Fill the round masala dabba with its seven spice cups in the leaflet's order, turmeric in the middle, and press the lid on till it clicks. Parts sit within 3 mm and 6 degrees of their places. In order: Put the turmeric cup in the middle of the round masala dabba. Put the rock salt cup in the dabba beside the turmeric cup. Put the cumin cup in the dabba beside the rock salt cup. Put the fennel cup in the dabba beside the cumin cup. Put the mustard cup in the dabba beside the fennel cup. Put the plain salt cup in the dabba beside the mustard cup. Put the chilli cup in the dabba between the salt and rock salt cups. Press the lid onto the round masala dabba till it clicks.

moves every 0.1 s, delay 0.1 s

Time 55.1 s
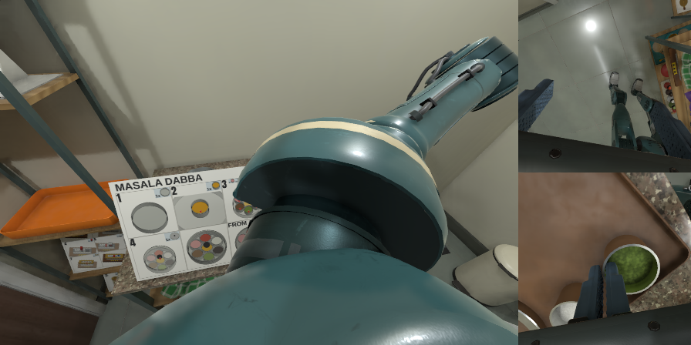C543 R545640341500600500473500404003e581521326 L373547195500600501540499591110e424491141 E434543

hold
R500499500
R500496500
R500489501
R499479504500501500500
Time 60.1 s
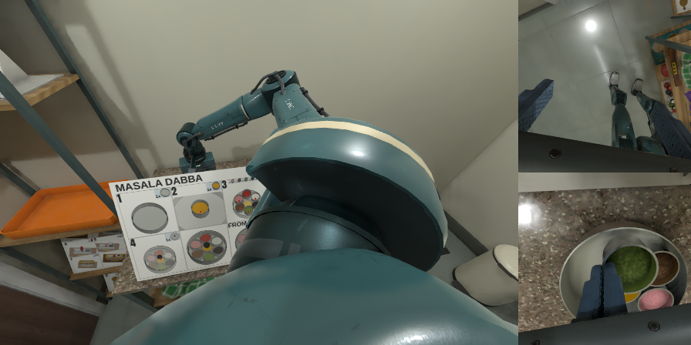C543 R448630370500600500407500463002e513540361 L373547195500600501540499591110e424492141 E434543

R500518500
R500519499
R500518500
R500515500
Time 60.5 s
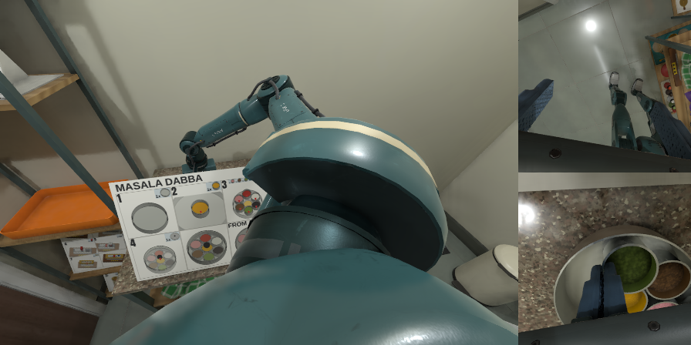C543 R448638370500600500407500463002e510543361 L373547195500600501540499591110e424492141 E434543

R500512500
R499507500
R500503500
hold
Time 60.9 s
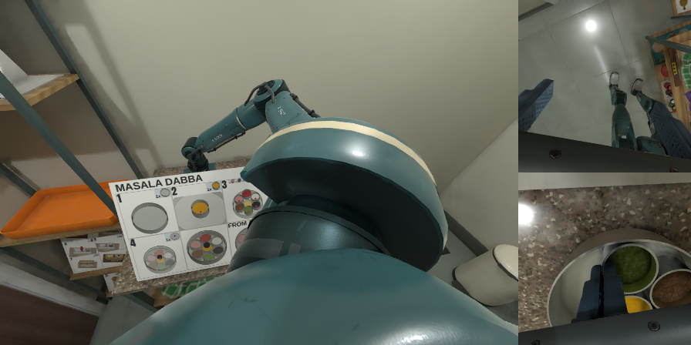C543 R448641370500600500407500463002e509544361 L373547195500600501540499591110e424492141 E434543

hold
hold
R500500500500500500514
R500500500500500500512
hold
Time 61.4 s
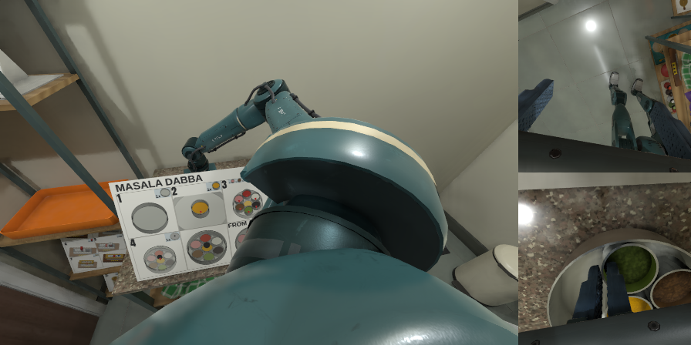C543 R448641370500600500407500463014e509544361 L373547195500600501540499591110e424492141 E434543

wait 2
R500497500
R500492500
R501483500
R505476501500500499510
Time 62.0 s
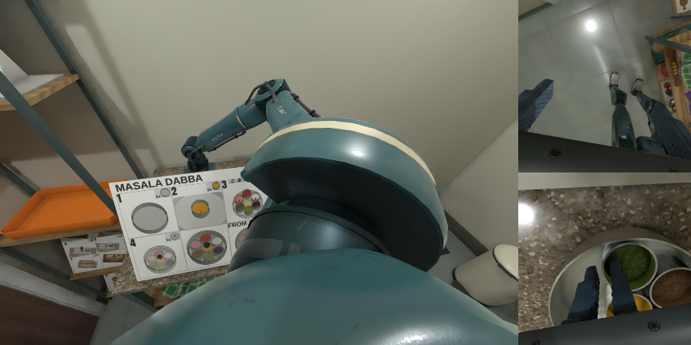C543 R448639370500600500407500463014e511543361 L373547195500600501540499591110e424492141 E434543

R516476505
R528481508
R540489512
R547496515
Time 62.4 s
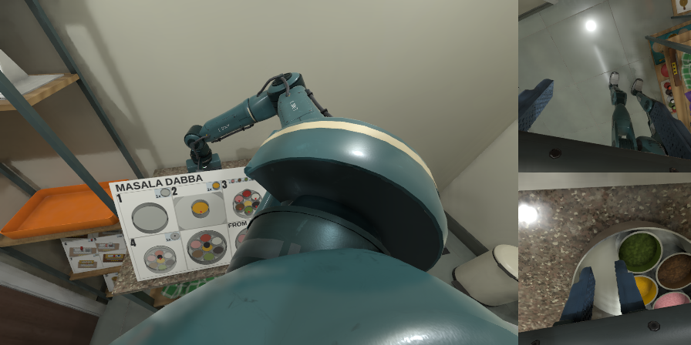C543 R456629372500600500407500463024e524540361 L373547195500600501540499591110e424492141 E434543

R551500516
R551501516
R551501516
R551500516
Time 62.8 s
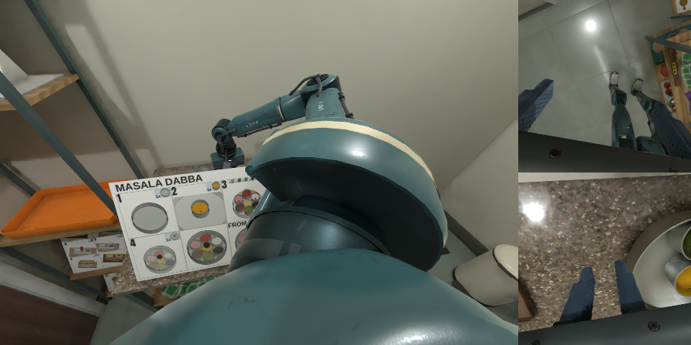C543 R478629379500600500407500463024e543541357 L373547195500600501540499591110e424492141 E434543

R551500516e539505482
R551501516e537506481
R551501516e532506482
R551500516e528504482
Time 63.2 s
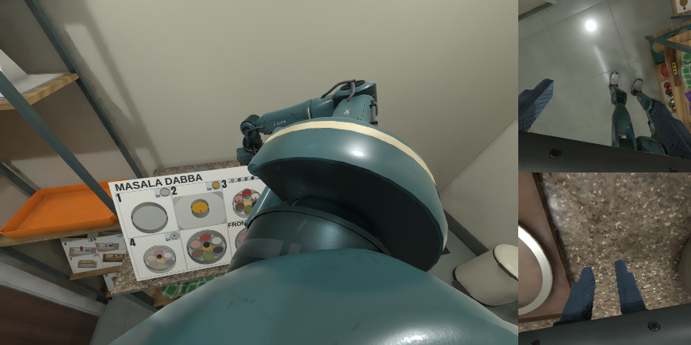C543 R500629386500600500407500463024e559543350 L373547195500600501540499591110e424491141 E434543

R552500516e527503481
R551500516e523504482
R551500516
R551500517
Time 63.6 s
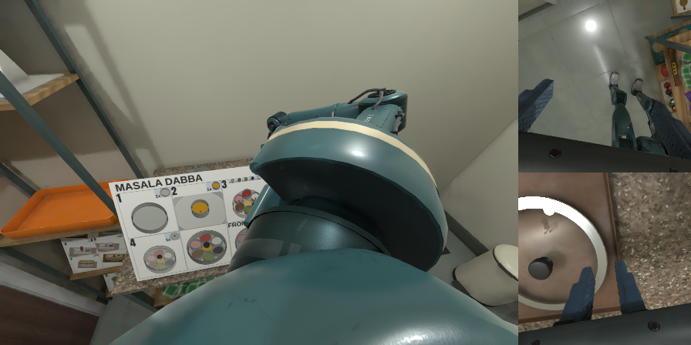C543 R522629393500600500407500463024e569545342 L373547195500600501540499591110e424492141 E434543

R551500517
R550500516
R551500516e509505490
R551500516
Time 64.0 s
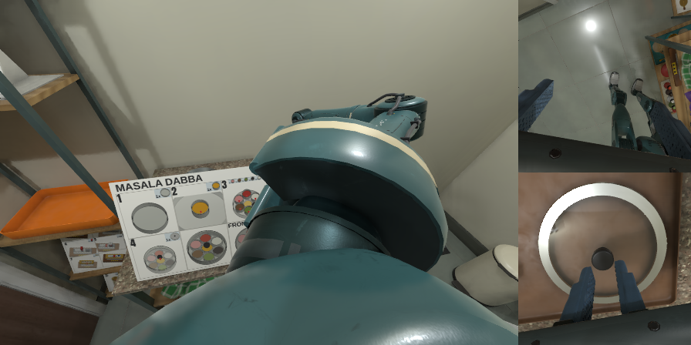C543 R543629400500600500407500463024e574546338 L373547195500600501540499591110e424492141 E434543

R550501516
R550502516
R547504515501500499500
R540506513
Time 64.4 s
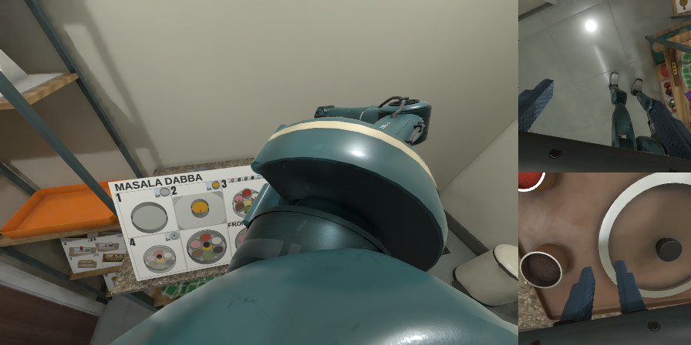C543 R565629407500600499407500463024e573547338 L373546195500600501540499591110e424491141 E434543

R527506510
R515504506
hold
hold
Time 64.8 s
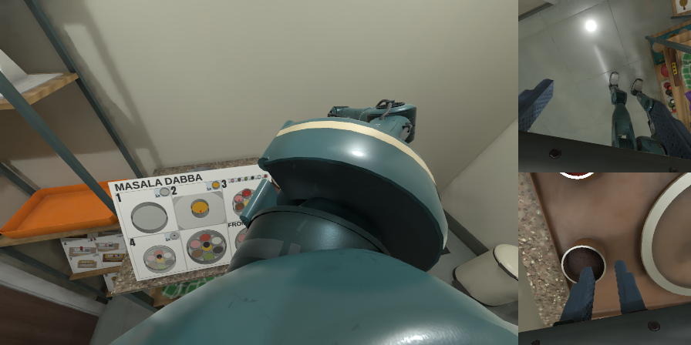C543 R575631410500600500407500463024e570549340 L373546195500600501540499591110e424491141 E434543

R500500500
hold
hold
R499502500
R499504501
